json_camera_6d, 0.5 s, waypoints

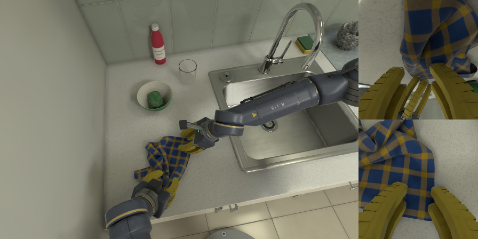R 20 90 763, -53 34 78, 18 -85 50, 34. L -42 201 652, 29 -9 95, -91 -34 24, 37. Camera 719, -4 -51 -86
{"right": {"position": [0.020, 0.090, 0.763], "rotation": [-0.829, -0.400, -0.390, 0.177, -0.850, 0.496], "gripper": 0.034}, "left": {"position": [-0.042, 0.201, 0.652], "rotation": [-0.302, 0.936, 0.180, -0.910, -0.339, 0.240], "gripper": 0.037}}

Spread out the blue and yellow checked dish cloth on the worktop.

{"right": {"position": [0.020, 0.091, 0.764], "rotation": [-0.829, -0.401, -0.388, 0.177, -0.848, 0.499], "gripper": 0.016}, "left": {"position": [-0.042, 0.201, 0.652], "rotation": [-0.296, 0.939, 0.174, -0.914, -0.331, 0.235], "gripper": 0.036}}
